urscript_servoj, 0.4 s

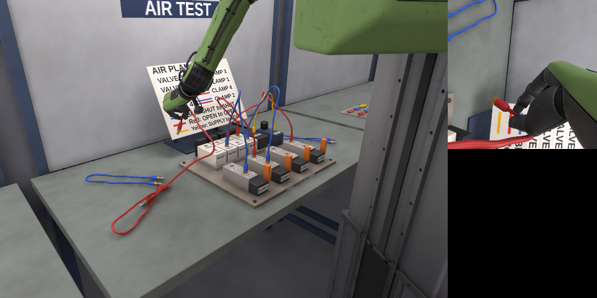R joints -59 87 105 -63 75, 254 -620 1060, -32 -67 -67, 93 -35 -9, 0, tips 20 38 125, 22 58 127, 6 33 91, -11 42 110. Torso joints 945. Base. Camera 321 382 1361, -19 -90 -39, -98 21 0
servoj([-1.0351, 1.5206, 1.8355, -1.1042, 1.3056])
rq_move(255)
set_thumb([0.020, 0.038, 0.125])
set_index([0.022, 0.058, 0.127])
set_middle([0.006, 0.033, 0.091])
set_ring([-0.011, 0.042, 0.110])
set_torso([0.945])
set_base([0.000, 0.000, 0.0000])

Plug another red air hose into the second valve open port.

servoj([-1.0305, 1.4986, 1.8229, -1.1012, 1.2834])
set_thumb([0.020, 0.040, 0.124])
set_index([0.021, 0.054, 0.126])
set_ring([-0.011, 0.041, 0.110])
set_base([0.000, 0.000, -0.0004])
